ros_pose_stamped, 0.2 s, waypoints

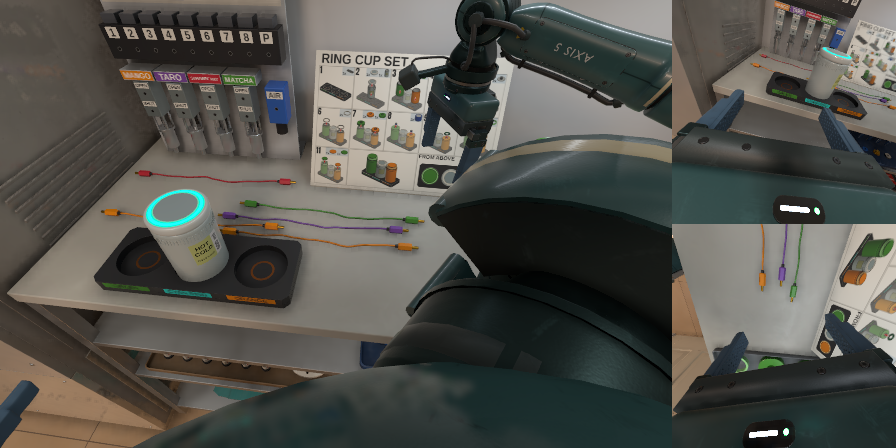R 251 -519 184, 1 1 -100, 83 -56 0, 108. L 433 129 128, 66 -73 -18, -74 -67 0, 105. Base. Head -48 46. Camera 83 -60 484, 47 -52 -72, -74 -67 0
right_pose: {position: {x: 0.2512, y: -0.5188, z: 0.1843}, orientation: {x: -0.884, y: -0.467, z: -0.006, w: 0.001}}
right_gripper: {position: 0.1083}
left_pose: {position: {x: 0.4333, y: 0.1288, z: 0.1281}, orientation: {x: 0.701, y: -0.310, z: 0.586, w: 0.262}}
left_gripper: {position: 0.1051}
base: {forward: 0.0000, left: 0.0000, turn_left: 0.000}
head: {pan: -0.832, tilt: 0.798}

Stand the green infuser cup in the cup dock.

right_pose: {position: {x: 0.2108, y: -0.5678, z: 0.1873}, orientation: {x: -0.886, y: -0.464, z: -0.003, w: 0.000}}
left_pose: {position: {x: 0.4335, y: 0.1287, z: 0.1279}, orientation: {x: 0.701, y: -0.310, z: 0.586, w: 0.262}}
base: {forward: -0.0001, left: -0.0001, turn_left: -0.001}
head: {pan: -0.831, tilt: 0.798}
